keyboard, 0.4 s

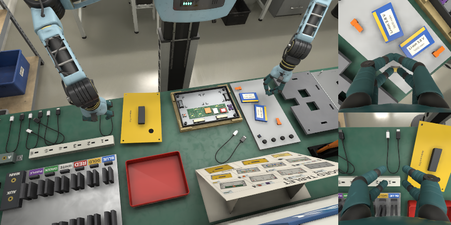R -235 689 397, -6 97 24, 98 0 21, 31, tips 19 -24 131, 19 24 131, -19 24 131, -19 -24 131. L 514 760 589, -14 97 -22, -83 0 55, 0, tips 19 2 129, 19 -7 130, -19 -9 131, -19 13 131. Base. Camera 1631, 4 86 51, 100 -5 0

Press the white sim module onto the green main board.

L> a2 r11 s1
